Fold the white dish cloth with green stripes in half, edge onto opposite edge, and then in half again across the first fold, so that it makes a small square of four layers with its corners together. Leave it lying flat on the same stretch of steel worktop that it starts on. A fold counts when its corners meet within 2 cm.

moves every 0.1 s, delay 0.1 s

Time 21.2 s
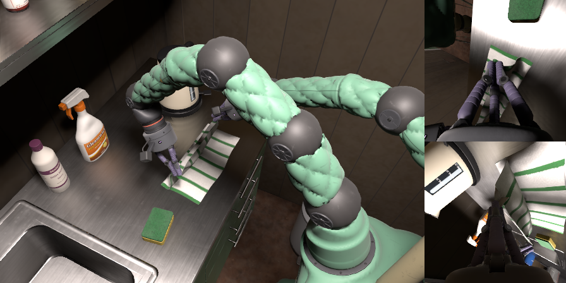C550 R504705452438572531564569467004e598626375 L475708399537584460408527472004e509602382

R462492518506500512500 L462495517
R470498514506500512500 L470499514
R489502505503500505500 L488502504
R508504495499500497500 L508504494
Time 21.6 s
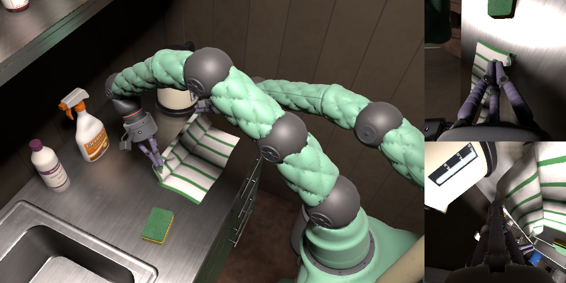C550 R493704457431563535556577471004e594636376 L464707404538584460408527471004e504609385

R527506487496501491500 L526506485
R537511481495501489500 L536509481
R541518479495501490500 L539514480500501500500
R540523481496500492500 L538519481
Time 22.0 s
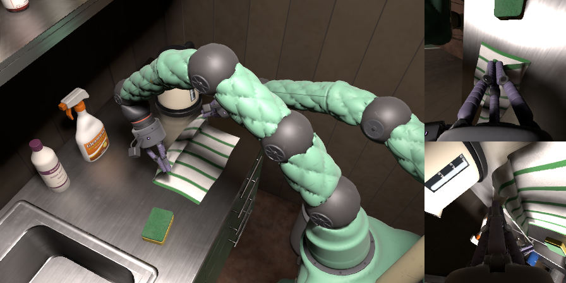C550 R503708452438572532564570467004e598629376 L474711399537584460408527471004e508604383

R537527483497501494500 L534522484500501500500
R533528485 L530523486500501500500
R529528486 L525524488500501500500
R525527488500501499500 L521524490500501500500e494504505
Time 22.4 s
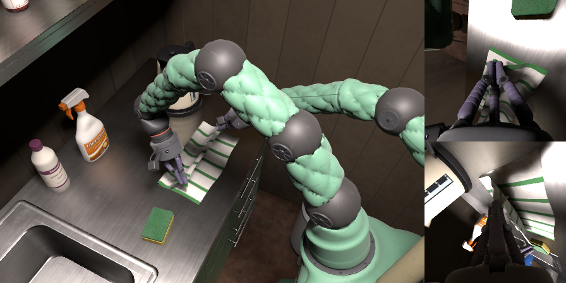C550 R514718447442575530567566465004e602625376 L485720395537584459408527472004e510603383

R519526491 L516524492e493507507
R513524493500501500500 L511522494
R508520495 L507519495
R506515496 L505514496
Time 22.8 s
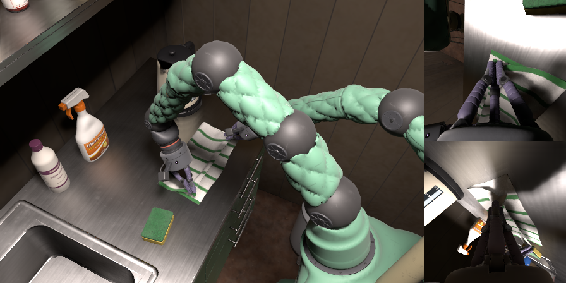C550 R519727445442576531566565464004e604628377 L490728393537584459408527473004e507605385

hold
R502502498
L500499498
hold
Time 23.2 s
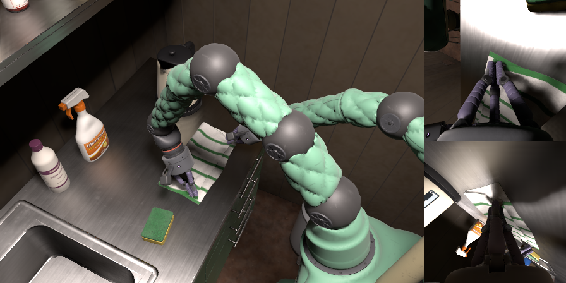C550 R520730445442576531566566464004e604629377 L491730392537584459408527473004e507606385

hold
R502499498
R503499497 L501499497500501500500
R504499496 L502499496
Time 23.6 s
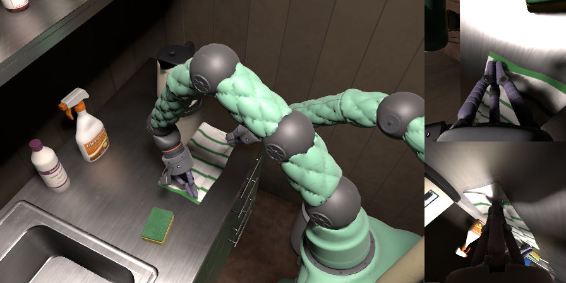C550 R520730445442576531566566464004e604629377 L490730392537584459408527473004e507607385

R504499494501501500500 L503499495
R505499494501501500515 L502499495500501500514
L502499495
hold
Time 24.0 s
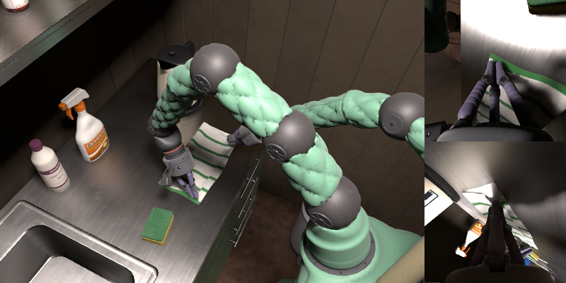C550 R521730443442575532566566464004e605629376 L491731391536584459407527474004e507606385

hold
R501500497
hold
R501499498
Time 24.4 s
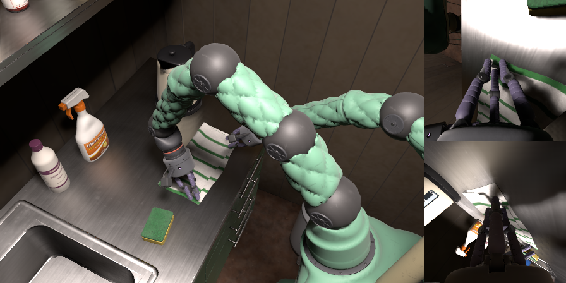C550 R521730443442575532566566464019e605629376 L491730391536584459407527474018e507606385

R501498501 L500500496
R502499503 L499500492
R503500505 L498500489
R504499506 L497499488
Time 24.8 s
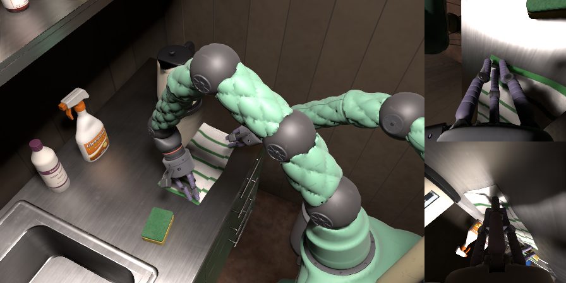C550 R521730445442575532566566464019e605629377 L491730389536584459407528474018e507606384

R504494507 L496497489
R505493505 L496494490
R504493503500500500500 L498493493
hold
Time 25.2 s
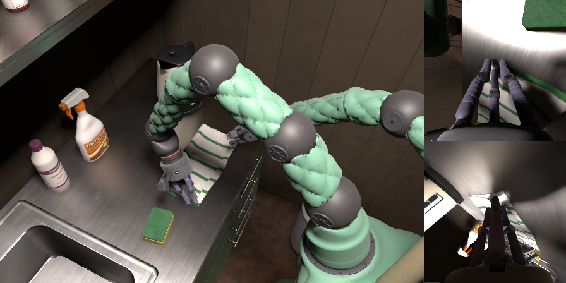C550 R523729447442575532566566464019e606629378 L489729386536584459407528474018e507605382

hold
hold
L500499499
hold
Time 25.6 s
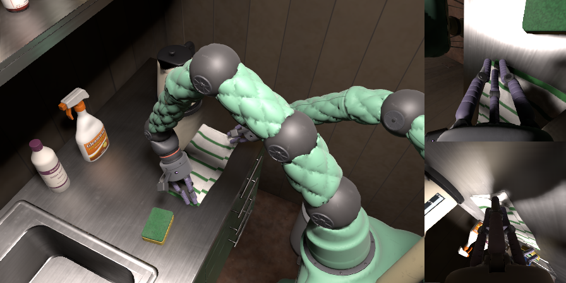C550 R523729447442575531566566464019e606628378 L489729386536584459407527474018e507605382

hold
R504489496 L499489500
R507480494 L497480503
R511470493 L495468510501502501500
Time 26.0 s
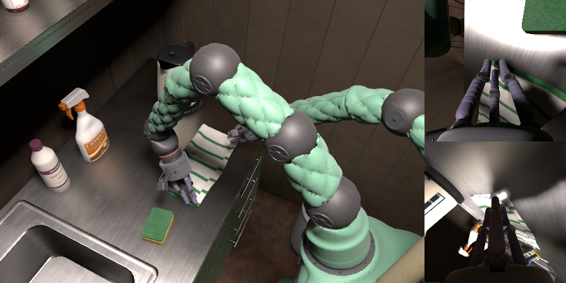C550 R524726447442575532566566464019e607626378 L489727387536584459407527474018e508603382

R513467492500499500503 L496463517501504500503
R512473494500497500500 L500468528500510500500
R509483496500495500504 L505478537499515500504
R507494498500493499500 L509486545499520500500
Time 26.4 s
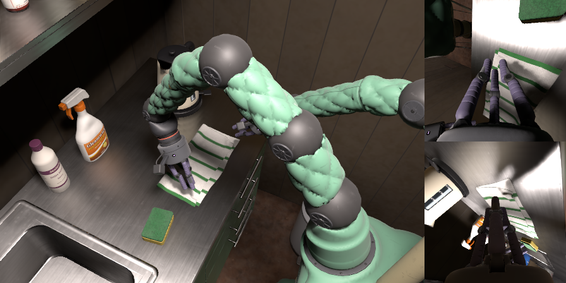C550 R527717445441575530567566466019e612618376 L488716395531584455405527484022e513599383

R505497500500493500507 L511490549499521500503
R505498499500493500500 L512491550500522500500
R505498499500493500500 L512491549500522500500
R505498499500493499500 L512491549500522500500
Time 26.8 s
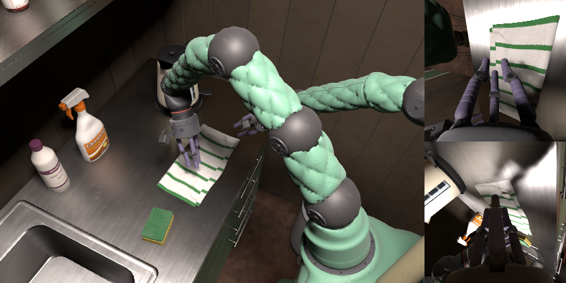C550 R529716446439575525570566472026e614619377 L492713413518583448404527509025e517601392

R505499499500493499504 L512491550499522499503
R504499500500493500500 L512493550499522500500
R505499500500493500500 L512496550499523500500
R505498499500492500500 L513501550500523500500
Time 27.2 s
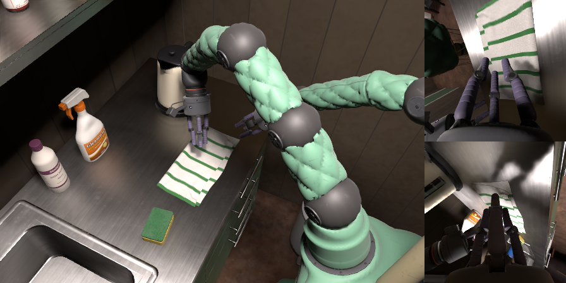C550 R530717446438576520573565478030e615620379 L496711432503582444410528535028e521606402

R505498499500493500505 L513504550500522500504
R505498499500493500500 L512506550500522500500
R504498500500493500500 L512507550500522500500
R505498500500493499500 L512508550500523500500
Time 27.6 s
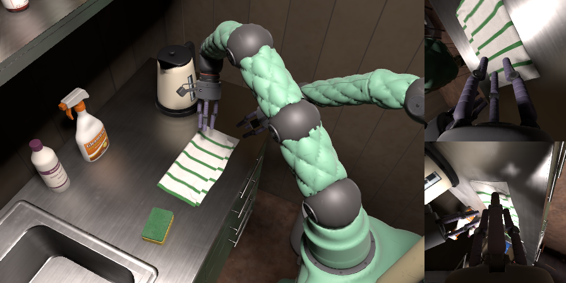C550 R532717446437576515574565483035e616621380 L499713448490582444421528555032e525611411

R505499499499493499503 L512508549500522500503
R504499499500494500500 L510506542500519500500
R503498499500495500500 L508504532500514500500
L505501517500509500500
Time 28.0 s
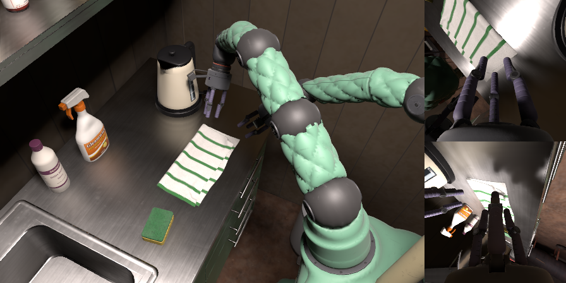C550 R533717447436576509576564490038e618623382 L503716466476582448439529574035e532622422

L502500506
hold
hold
hold
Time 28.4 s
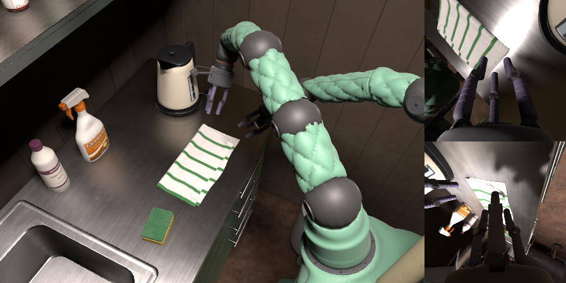C550 R533717447436577508576564490038e618623382 L504716468474582449442529576035e533623423

R493501493500501500500 L506500494500499500494
R484504486500503500500 L512503488500499500482
R472508476500505500500 L521507480
R463511470500507500500 L527509474500499500473
